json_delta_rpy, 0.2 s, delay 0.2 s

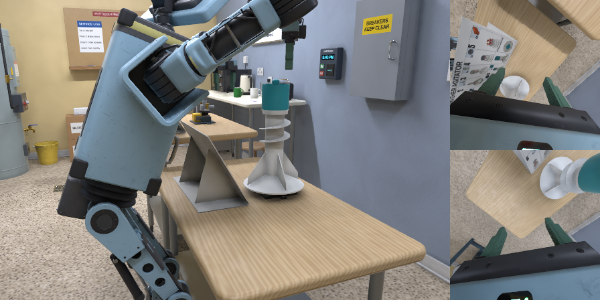R 429 -185 492, 0 0 -100, 52 85 0, 80. L 421 353 400, 0 0 -100, 95 31 0, 80. Base. Camera -125 -1123 494, 34 91 -24, 94 -35 -1

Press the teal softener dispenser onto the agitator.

{"done": true}
